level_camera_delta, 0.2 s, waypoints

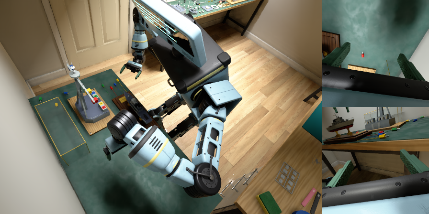R -81 908 932, -32 0 -95, -95 -1 32, 108. L -43 697 284, -1 100 1, -77 0 -64, 110. Base. Camera 889, 13 80 59, 99 -17 0

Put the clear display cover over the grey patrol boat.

R500500500501500500500 L481501502499500498499 B499500500
